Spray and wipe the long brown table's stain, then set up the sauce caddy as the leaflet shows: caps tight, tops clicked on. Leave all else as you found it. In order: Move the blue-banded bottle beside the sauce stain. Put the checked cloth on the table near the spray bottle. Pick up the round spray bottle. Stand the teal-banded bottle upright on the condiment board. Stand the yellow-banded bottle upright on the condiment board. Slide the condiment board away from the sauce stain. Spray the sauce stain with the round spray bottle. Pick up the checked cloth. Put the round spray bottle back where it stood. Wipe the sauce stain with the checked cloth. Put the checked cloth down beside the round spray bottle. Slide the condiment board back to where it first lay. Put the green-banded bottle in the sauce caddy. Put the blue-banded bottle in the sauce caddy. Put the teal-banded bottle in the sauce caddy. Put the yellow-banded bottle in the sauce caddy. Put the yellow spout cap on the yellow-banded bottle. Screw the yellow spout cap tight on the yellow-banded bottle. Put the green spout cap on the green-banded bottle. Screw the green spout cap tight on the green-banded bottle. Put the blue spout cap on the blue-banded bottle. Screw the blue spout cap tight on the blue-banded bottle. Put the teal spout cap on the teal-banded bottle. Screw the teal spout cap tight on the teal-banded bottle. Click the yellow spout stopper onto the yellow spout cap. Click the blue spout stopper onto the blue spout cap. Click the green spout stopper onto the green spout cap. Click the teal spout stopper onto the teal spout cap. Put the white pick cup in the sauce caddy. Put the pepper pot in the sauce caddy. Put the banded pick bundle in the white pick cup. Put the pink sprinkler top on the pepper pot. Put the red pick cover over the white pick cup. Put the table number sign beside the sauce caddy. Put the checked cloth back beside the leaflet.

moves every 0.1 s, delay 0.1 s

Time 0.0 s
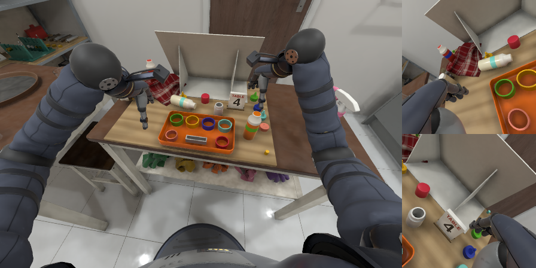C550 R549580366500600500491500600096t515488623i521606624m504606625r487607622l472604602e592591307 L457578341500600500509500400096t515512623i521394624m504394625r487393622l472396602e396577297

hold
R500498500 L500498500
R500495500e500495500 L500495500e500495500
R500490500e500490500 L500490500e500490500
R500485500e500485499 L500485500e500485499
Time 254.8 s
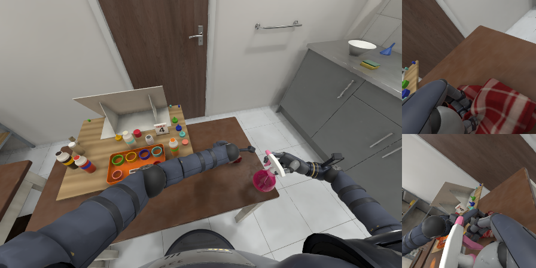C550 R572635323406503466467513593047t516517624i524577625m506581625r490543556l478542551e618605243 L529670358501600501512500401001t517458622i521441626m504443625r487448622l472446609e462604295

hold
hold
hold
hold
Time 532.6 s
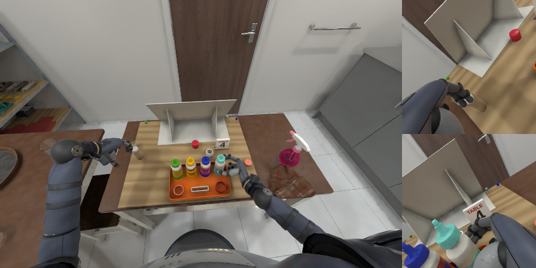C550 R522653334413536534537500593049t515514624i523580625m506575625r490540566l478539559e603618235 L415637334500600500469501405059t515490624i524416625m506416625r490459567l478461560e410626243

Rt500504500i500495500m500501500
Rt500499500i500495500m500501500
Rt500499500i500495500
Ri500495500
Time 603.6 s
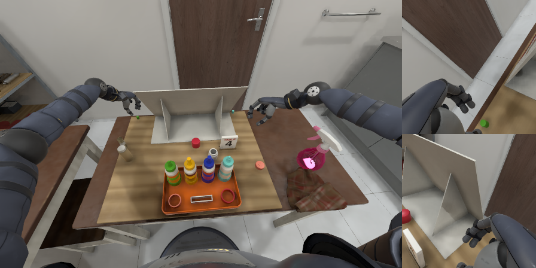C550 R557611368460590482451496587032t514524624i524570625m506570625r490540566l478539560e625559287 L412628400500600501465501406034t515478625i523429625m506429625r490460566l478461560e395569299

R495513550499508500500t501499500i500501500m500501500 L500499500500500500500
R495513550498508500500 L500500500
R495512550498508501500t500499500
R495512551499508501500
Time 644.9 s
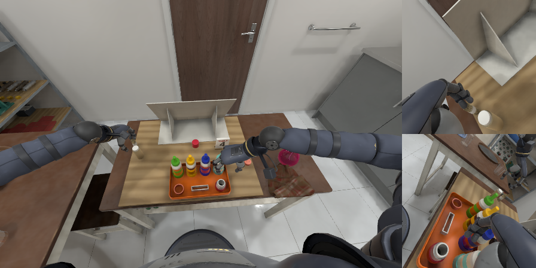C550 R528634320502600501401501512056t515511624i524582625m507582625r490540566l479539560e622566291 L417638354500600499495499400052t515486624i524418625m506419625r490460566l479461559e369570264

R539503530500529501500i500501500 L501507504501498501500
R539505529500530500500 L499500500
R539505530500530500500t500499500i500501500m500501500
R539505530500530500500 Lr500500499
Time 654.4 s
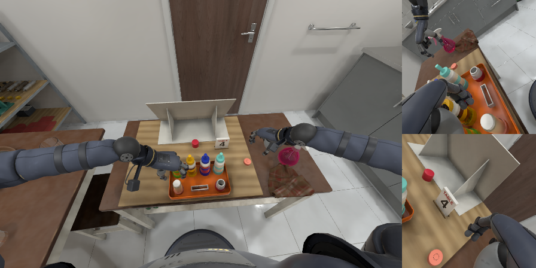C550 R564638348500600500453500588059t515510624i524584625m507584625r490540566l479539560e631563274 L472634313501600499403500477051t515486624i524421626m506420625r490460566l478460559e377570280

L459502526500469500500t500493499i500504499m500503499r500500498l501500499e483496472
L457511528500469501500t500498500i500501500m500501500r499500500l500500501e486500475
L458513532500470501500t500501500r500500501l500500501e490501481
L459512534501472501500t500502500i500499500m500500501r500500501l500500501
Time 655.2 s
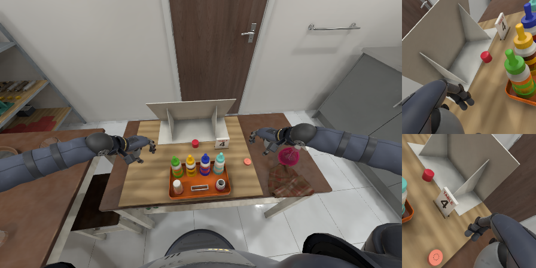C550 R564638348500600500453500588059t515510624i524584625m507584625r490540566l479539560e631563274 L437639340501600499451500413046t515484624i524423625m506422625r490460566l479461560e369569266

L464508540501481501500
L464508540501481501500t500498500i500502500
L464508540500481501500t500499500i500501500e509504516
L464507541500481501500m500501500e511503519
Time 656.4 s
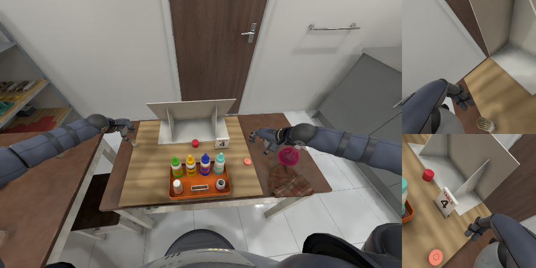C550 R564637348500600500453500588059t515510624i524584625m507584625r490540566l479539560e631563274 L407646372500600500502500400043t515482624i524424626m506424625r490460566l479461560e376574278

L498527501
L499523501
L500514500
hold
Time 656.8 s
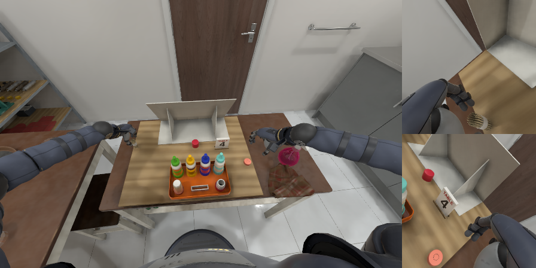C550 R564637348500600500453500588059t515510624i524584625m507584625r490540566l479539560e631563274 L407656373500600500502500400043t515482624i524424626m506424625r490460566l479461560e379578279

L500500499
Lt500496500i500505500m501504500
Li500506500m501505500
Lt500496500i500506500m500505500
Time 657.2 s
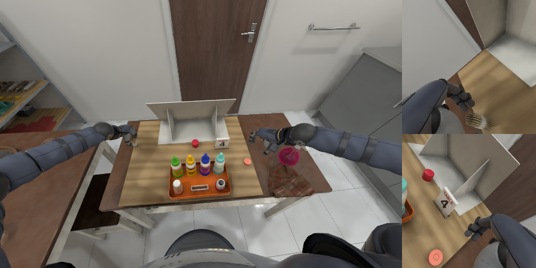C550 R564638348500600500453500588059t515510624i524584625m507584625r490540566l479539560e631563274 L407657372500600500502500400039t515481624i524427626m506426625r490460566l479461560e379579279

Lt500496500i500506500m500505500
Lt500496500i500506500m500505500
Lt500496500i500506500m500505500
Lt500496500i500506500m500505500
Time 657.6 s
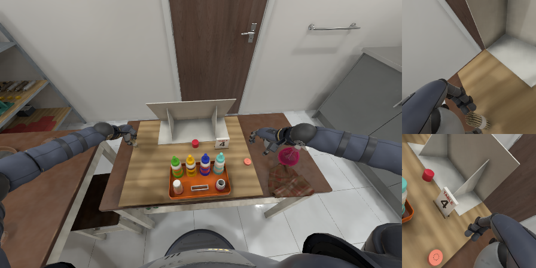C550 R564638348500600500453500588059t515510624i524584625m507584625r490540566l479539560e631563274 L407657372500600500502500400027t515476624i524435626m507433625r490460566l479461560e379579279

Lt500496500i500506500m500505500
Lt500496500i500506500m500505500
Lt500496500i500506500m500505500
Lt499500500i500501499m500505500
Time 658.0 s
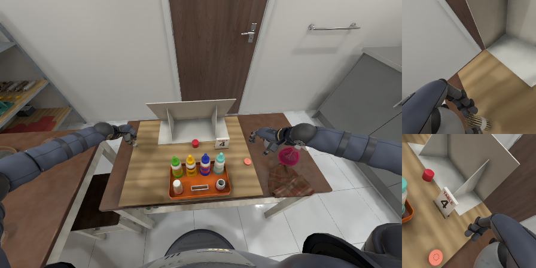C550 R564638348500600500453500588059t515510624i524584625m507584625r490540566l479539560e631563274 L407657372500600500502500400018t515473625i524441626m506439626r490460566l479461560e379579279

Lt500497500i500503499m500501500
Lt501489497i499506498m500503498r500500499l500500499
Lt502480494i498509497m499506496r500500497l500500497
Lt502483495l501500497
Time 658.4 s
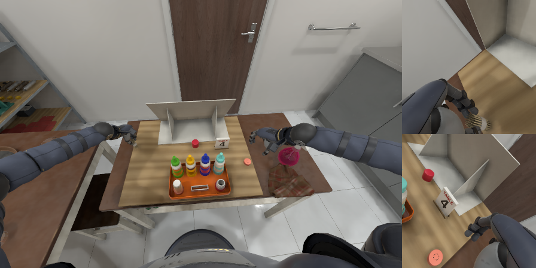C550 R564638348500600500453500588059t515510624i524584625m507584625r490540566l479539560e631563274 L407657372500600500502500400015t515472625i524442626m507440626r490460566l479461559e379579279

Li498510497m499508497r500500497
Lr500500497l501499498
L500497500l501500498
L500481500m500507497r500500497l500500498
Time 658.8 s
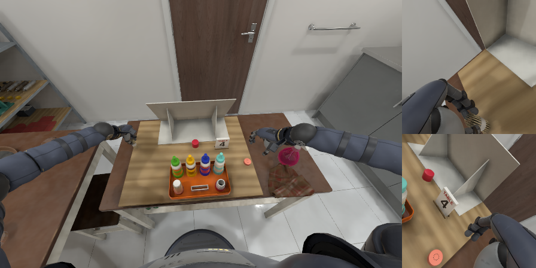C550 R564638348500600500453500588059t515510624i524584625m507584625r490540566l479539560e631563274 L407657372500600500502500400014t515471624i524443626m506441625r490460562l479460556e379579279

L500463501t502484495r500500497l500500498e491481497
L501454500t502483495i497510496l500500498
L504454497500501500500r500499497l500499498
L514460488499505500500l500499498
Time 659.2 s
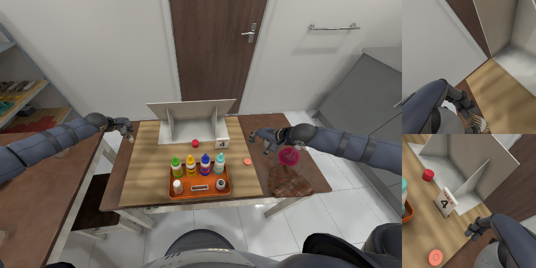C550 R564638348500600500453500588059t515510624i524584625m507584625r490540566l479539560e631563274 L407642372500600500502500400014t515471624i524443626m506441625r490460559l479460553e376573277

L524468479499508500500t502481494i498512496m500508496
L532480471500511500500t502479493i498513495m500509496r500499499l500499499
L538489467500513500500t502478493m500510496
L541494465499513500500r499498499
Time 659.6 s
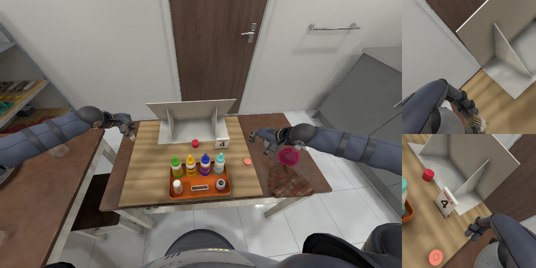C550 R564638348500600500453500588059t515510624i524584625m507584625r490540566l479539560e631563274 L418630363500600501489501401014t515471624i524443626m506441625r490459557l478459551e372568273

L542495464499513499500e496496494
L542495464500514499500
L541495464500514500500
L541495464499514500500
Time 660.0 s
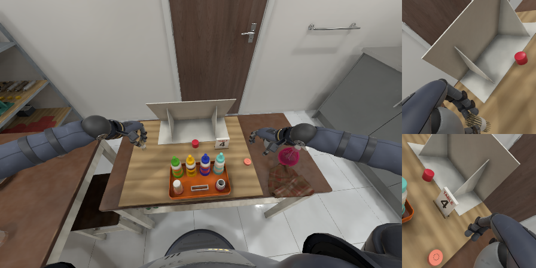C550 R564638348500600500453500588059t515510624i524584625m507584625r490540566l479539560e631563274 L436627347500600501470501405014t515471624i525443626m507441625r490457556l478458551e370567270

L541495464499514500500t503477492
L541495465499514500500
L542495465499514499500
L544494467499515499500e510502517
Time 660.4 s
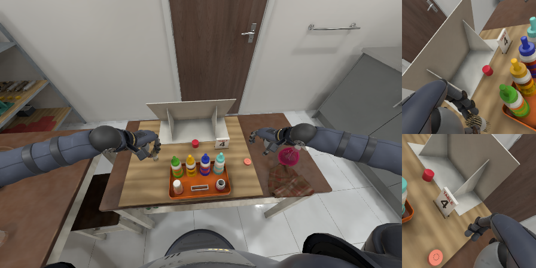C550 R564638348500600500453500588059t515510624i524584625m507584625r490540566l479539560e631563274 L454625332499600500451500413014t515471624i525443626m507441625r490457556l478458551e371568271

L546493470500516500500
L548492475500517500500
L550493479500519500500
L551492484500521500500
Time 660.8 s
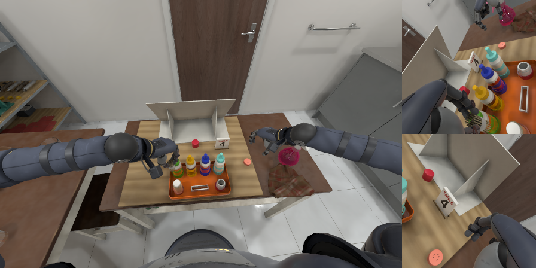C550 R564638348500600500453500588059t515510624i524584625m507584625r490540566l479539560e631563274 L474622320500600500431500428014t515471624i525443626m507441626r490457556l478458551e377570281

L552491489499522500500e535498538
L553490494499522499500t504478493m499510495e539494538
L554490497500523499500
L554491498500523499500
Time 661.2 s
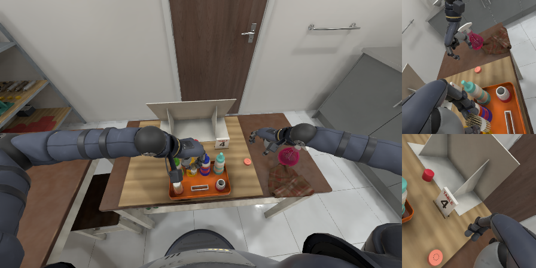C550 R564638348500600500453500588059t515510624i524584625m507584625r490540566l479539560e631563274 L496618316500600500411500454014t515471624i525443626m506441625r490457556l478458551e392570296

L553492500500523499500
L547502500500521500500
L538513500500517500500
L523524500500510499500
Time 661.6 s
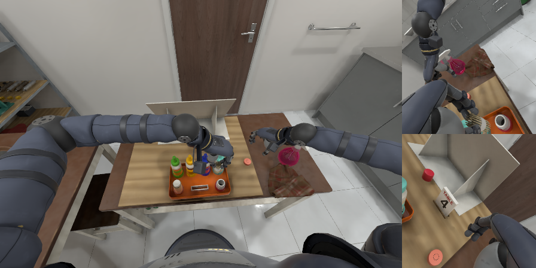C550 R564637348500600500453500588059t515510624i524584625m507584625r490540566l479539560e631563274 L517618316499600500401499485014t515471624i525443626m506441625r490457556l478458551e412568309

L509529500500504499500
L501532499e502516496
L499532499e500516495
L499532500e501516495
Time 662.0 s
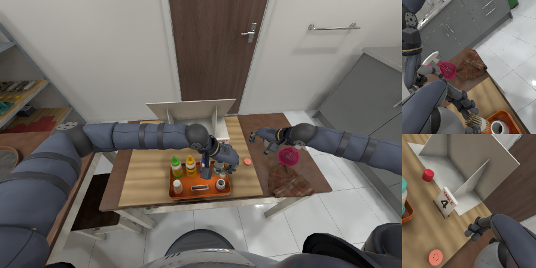C550 R564637348500600500453500588059t515510624i524584625m507584625r490540566l479539560e631563274 L522630316500600500400500491014t516471624i525443626m506441625r490457556l478458551e419575310

L500530500
L500519500
hold
hold
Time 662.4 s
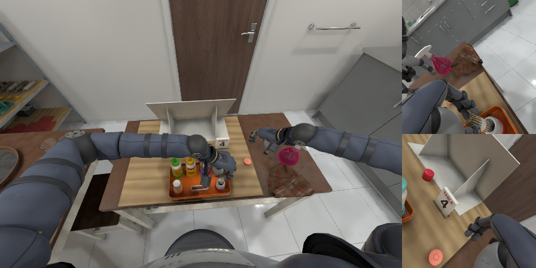C550 R564638348500600500453500588059t515510624i524584625m507584625r490540566l479539560e631563274 L522640316500600500400500491014t516471624i525443626m506441625r490457556l478458551e419581308

hold
L500500500
L501501499
L501503497
L501504496
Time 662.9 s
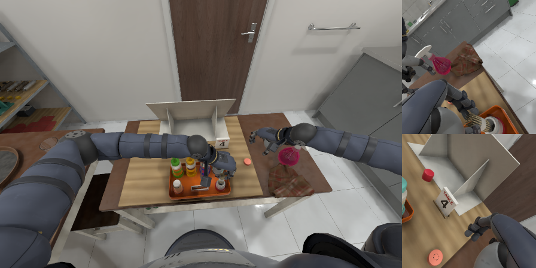C550 R564637348500600500453500588059t515510624i524584625m507584625r490540566l479539560e631563274 L522641315500600500400500491014t516471624i525443626m506441625r490457556l478458551e419581308

L501505498
L501506499
L500506500i496513495m500509496
L500506500
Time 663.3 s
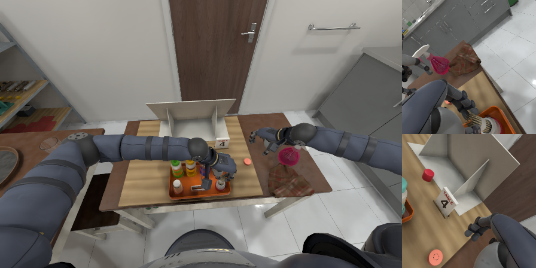C550 R564637348500600500453500588059t515510624i524584625m507584625r490540566l479539560e631563274 L522643314500600500400500491014t516471624i525443626m506441625r490457556l478458551e420582307

L500505500
L500505500
L500505500
L500506500
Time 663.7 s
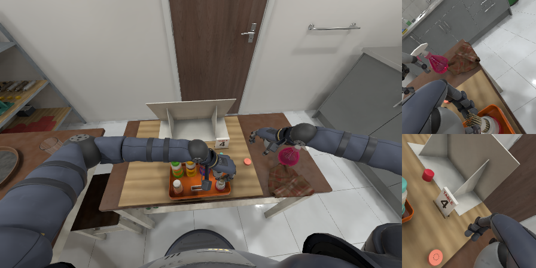C550 R564637348500600500453500588059t515510624i524584625m507584625r490540566l479539560e631563274 L522645315500600500400500491014t516471624i523443626m506441625r490457556l478458551e420584307

L500506500
L500506500
L500506499
L499506499
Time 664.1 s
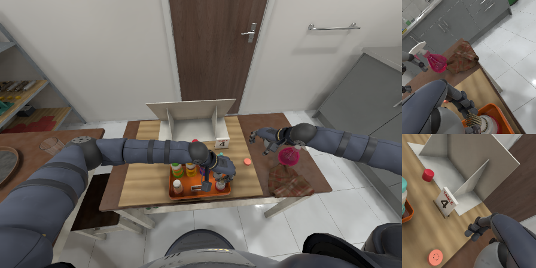C550 R564637348500600500453500588059t515510624i524584625m507584625r490540566l479539560e631563274 L522648315500600500400500491014t516471624i523443626m506441625r490457556l478458551e420585306

L499505500
L500505500
L500506500
L500506500
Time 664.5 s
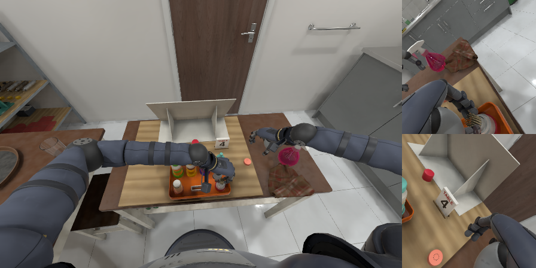C550 R564637348500600500453500588059t515510624i524584625m507584625r490540566l479539560e631563274 L522650315500600500400500491014t516471624i523443626m506441625r490457556l478458551e421586306

L500506500
L500506500
L500506500t502477492
L500504500
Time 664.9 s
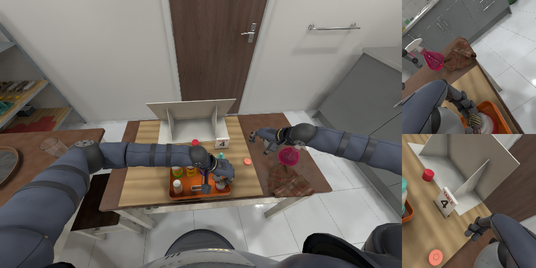C550 R564637348500600500453500588059t515510624i524584625m507584625r490540566l479539560e631563274 L522653315500600500400500491014t516471624i523443626m506441625r490457556l478458551e421588305

L500502500
hold
hold
Lt502480493i498512495m500508496
Lt501491498i499506498m500504499
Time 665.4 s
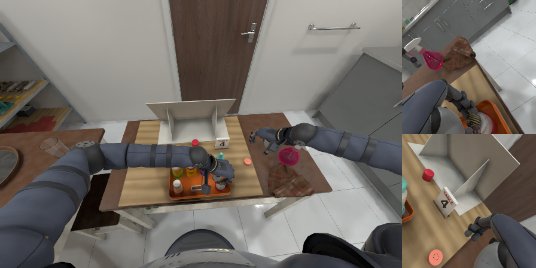C550 R564637348500600500453500588059t515510624i524584625m507584625r490540566l479539560e631563274 L522654315500600500400500491014t515471624i523443626m506441625r490457556l478458551e421588305

Lt500501500i500499500m500499500
Lt500502500i500498500m500498500
Lt500502500i499497500m500497500
Lt500503500i499496500m500496500
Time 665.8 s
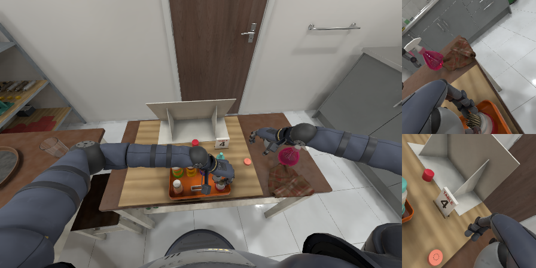C550 R564637348500600500453500588059t515510624i524584625m507584625r490540566l479539560e631563274 L522654315500600500400500491019t515473625i524441626m507439625r490457556l478458551e421588305

Lt500508500i499487500m500490500r500502502l500501502
Lt500508500i500487500m500489500r500502506l500501503
Lt500504500i501491499r500500505l501503504
Lr500500503l501501505
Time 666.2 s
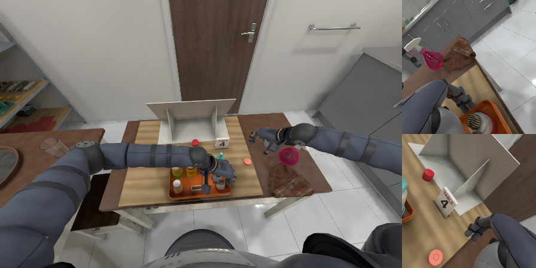C550 R564637348500600500453500588059t515510624i524584625m507584625r490540566l479539560e631563274 L522654315500600500400500491037t515481625i523428626m507428626r490459560l478460554e421588305

Lt500499500r500500502
Lr500500502l500500503
Lr500500502
Lr500500502l500500502
Lr500500502
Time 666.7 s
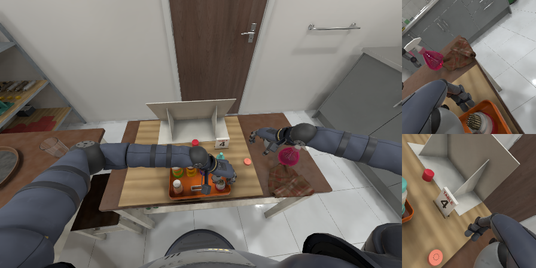C550 R564637348500600500453500588059t515510624i524584625m507584625r490540566l479539560e631563274 L522654315500600500400500491038t515480625i524427625m507426626r490459564l478461559e421588305

R498501500500503500500 L499486499
R496504499500507500500t500501500i500499500m500499500 L499467500r500501501
R493516498499511500500e495507509 L499455500r500501501e494476509
R492531498499514500500 L498454500t500501500i500499500m500499500e494473509
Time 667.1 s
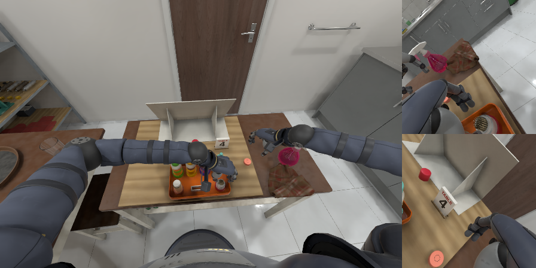C550 R563639348500600500459500591058t515510624i524584625m507583625r490540566l479539560e631564275 L522645315500600500400500491038t515480625i524427625m507426626r490460565l478461560e420585306

R491540499500515500500 L486459503500496500500e484475504
R491543498500515500500t500501500i500499500 L471466506500491500500i500499500m500499500
R493530498501511500500 L458477508500487500500t500501500i500499500m500499500
R496512498501505499500 L449488509499484500500t500501500i500499500
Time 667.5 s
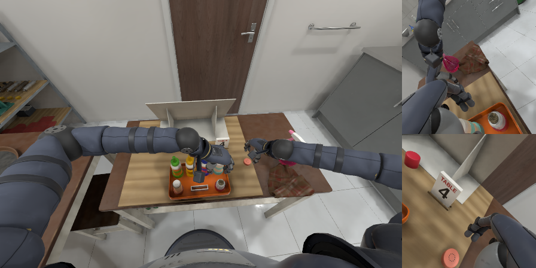C550 R559656347499600499479501598057t515511624i524583625m507583625r490540566l479539560e626572280 L514629316500600500402500482040t515481624i524426625m507425626r490460566l478461560e412575307

L445494509499483500500t500502500i500498500m500498500
R500499500500500500500 L445496510500483500500i500499500m500499500
L446496510500483501500t500503500i500498500m500498500
L446496510500483501500t500501500i500499500e461489466
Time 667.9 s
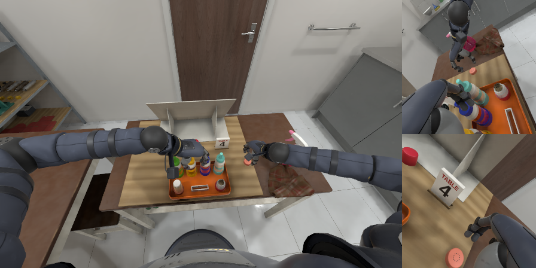C550 R559657347500600500481500598056t515511624i524582625m507583625r490540566l479539560e625575281 L491626321501600500409501458043t515482624i524424625m507424626r490460566l478461560e392573296

L446496510500483500500t500503500i500497500m500497500e464487464
L445496510500483500500t500501500i500499500m500499500
L445495510500483500500t500503500i500497500m500498500
L446495510499483501500t500501500i500499500
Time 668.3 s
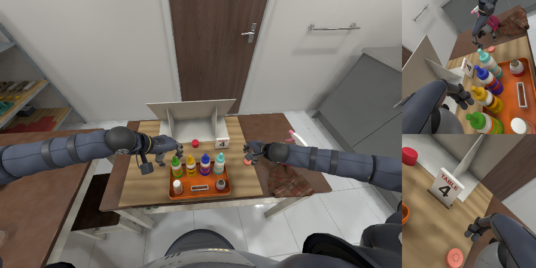C550 R559657347500600500481500598056t515511624i524582625m507583625r490540566l479539560e625575281 L467624325501600500423501436048t515485624i524422625m507421626r490460566l478461560e376568280

L446496510499483501500t500503500i500497500m500497500
L446496511500483500500t500501500i500499500m500499500
L445495510500483500500t500503500i500497500m500497500
L445495510500483501500t500501500i500499500m500499500
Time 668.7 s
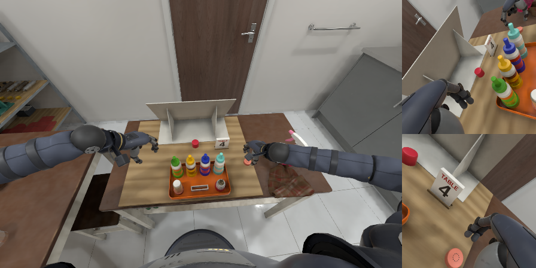C550 R559657347500600500481500598056t515511624i524582625m507583625r490540566l479539560e625575281 L444622329501600500442501419052t515487625i524419625m507419626r490460566l478461560e367563263

L446497510500483501500t500503500i500497500m500497500
L447499510500484500500t500501500i500499500m500499500
L456510508500487500500t500502500i500498500m500498500
L469525506500490500500
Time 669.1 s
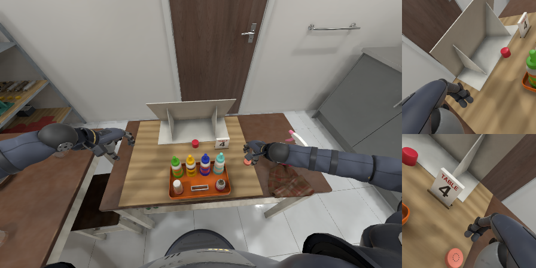C550 R559657347500600500481500598056t515511624i524582625m507583625r490540566l479539560e625575281 L421621333501600500463500407057t515489625i524417625m507417626r490460566l478461560e362559250

L484536503500494501500
L494540501e502508507
L500529500
L501512500
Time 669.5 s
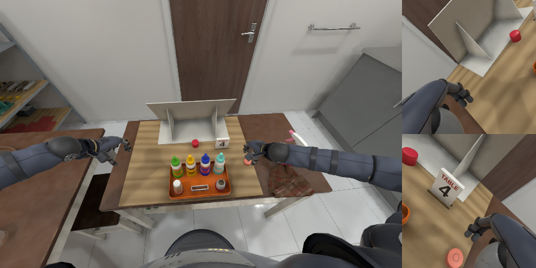C550 R559657347500600500481500598056t515511624i524582625m507583625r490540566l479539560e625575281 L415636334500600499470500405059t515490625i524416625m507416626r490460566l478461560e363561249

hold
hold
R501512500 L500500500
R502523500
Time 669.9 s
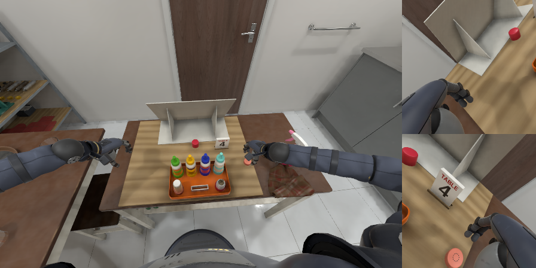C550 R559657347500600500481500598056t515511624i524582625m507583625r490540566l479539560e625575281 L415637335500600500470500405059t515490625i524416625m507416626r490460566l478461560e363562250

R501527500
R500524500
R500515499
hold
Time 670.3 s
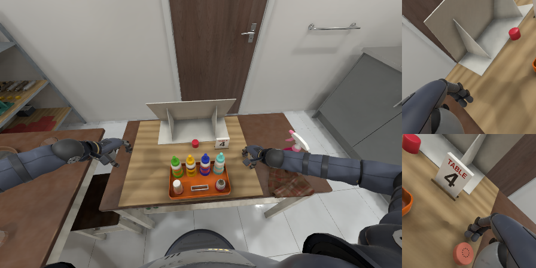C550 R560668347500600500481500598056t515511624i524582625m507583625r490540566l479539560e623580282 L415637334500600500470500405059t515490625i524416625m507416626r490460566l478461560e363562250

hold
Rt500504500i500496500m500496500
Rt500505500i500495500m500495500
Rt500505500i500495500m500495500
Rt500504500i500495500m500495500
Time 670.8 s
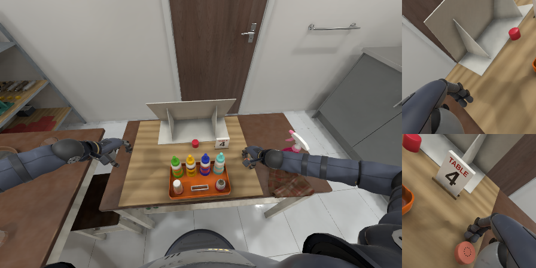C550 R560668347500600500481500598050t515514624i524579626m507580625r490540566l479539560e623581282 L415637334500600500470500405059t515490625i524416625m507416626r490460566l478461560e363562250

R500499500t500504500i500495500m500495500
Rt500504500i500494500m500495500
Rt500504500i500494500m500495500
Rt500504500i500494500m500495500
